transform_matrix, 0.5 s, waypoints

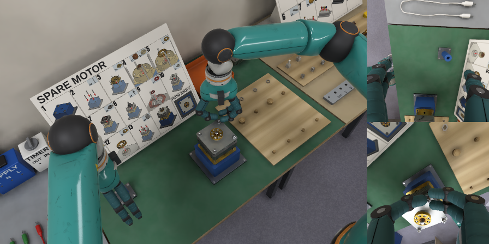R 551 -92 127, -6 9 -99, -70 -72 -2, 2, tips 0 -10 130, 12 8 130, -12 9 132. L 596 225 172, 0 0 -100, 97 -25 0, 126, tips 0 76 146, 12 -74 147, -12 -74 147. Base. Camera 277 262 778, 44 -36 -82, -75 -65 -11
right matrix: 0.714 -0.698 -0.056 0.551 -0.693 -0.716 0.086 -0.092 -0.100 -0.023 -0.995 0.127; gripper: 0.002; thumb: 0.000 -0.010 0.130; index: 0.012 0.008 0.130; middle: -0.012 0.009 0.132
left matrix: 0.252 0.968 -0.005 0.596 0.968 -0.252 0.000 0.225 -0.001 -0.005 -1.000 0.172; gripper: 0.126; thumb: 0.000 0.076 0.146; index: 0.012 -0.074 0.147; middle: -0.012 -0.074 0.147
base: 0.000 0.000 0.000

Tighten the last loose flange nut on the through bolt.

right matrix: 0.234 -0.971 -0.056 0.548 -0.967 -0.238 0.092 -0.094 -0.102 0.032 -0.994 0.126; gripper: 0.000; thumb: 0.000 -0.005 0.126; index: 0.012 0.005 0.128; middle: -0.012 0.005 0.129
left matrix: 0.252 0.968 -0.005 0.596 0.968 -0.252 0.001 0.225 -0.001 -0.005 -1.000 0.172
